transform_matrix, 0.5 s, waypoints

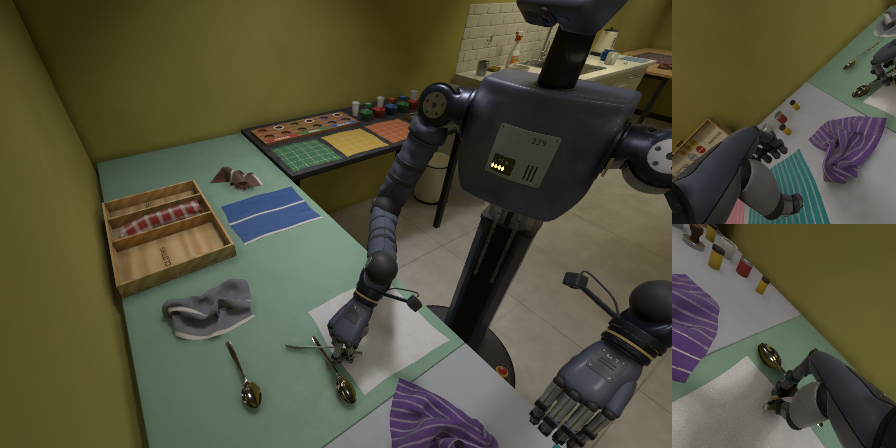R 556 -104 22, 14 1 -99, 99 5 14, 2, tips 14 36 123, 24 48 125, 6 58 123, -10 43 56, -22 42 51. L 481 251 188, 17 0 -99, -95 27 -16, 60, tips 15 -10 124, 21 -84 126, 4 -84 125, -12 -84 121, -27 -87 109. Base. Camera 890 148 732, -59 -53 -61, -68 74 2
right matrix: -0.055 0.988 0.141 0.556 0.998 0.055 0.009 -0.104 0.001 0.141 -0.990 0.022; gripper: 0.002; thumb: 0.014 0.036 0.123; index: 0.024 0.048 0.125; middle: 0.006 0.058 0.123; ring: -0.010 0.043 0.056; little: -0.022 0.042 0.051
left matrix: -0.266 -0.949 0.170 0.481 -0.963 0.270 -0.001 0.251 -0.045 -0.164 -0.985 0.188; gripper: 0.060; thumb: 0.015 -0.010 0.124; index: 0.021 -0.084 0.126; middle: 0.004 -0.084 0.125; ring: -0.012 -0.084 0.121; little: -0.027 -0.087 0.109
base: 0.000 0.000 0.000

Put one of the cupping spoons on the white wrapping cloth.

right matrix: -0.055 0.989 0.140 0.555 0.998 0.054 0.009 -0.104 0.001 0.141 -0.990 0.027; gripper: 0.000; thumb: 0.018 0.046 0.120; index: 0.021 0.039 0.121; middle: 0.006 0.055 0.122; ring: -0.010 0.042 0.056; little: -0.021 0.041 0.051
left matrix: -0.266 -0.949 0.170 0.482 -0.963 0.270 -0.001 0.251 -0.045 -0.164 -0.985 0.188; thumb: 0.015 -0.009 0.124; middle: 0.004 -0.085 0.125; little: -0.028 -0.087 0.109
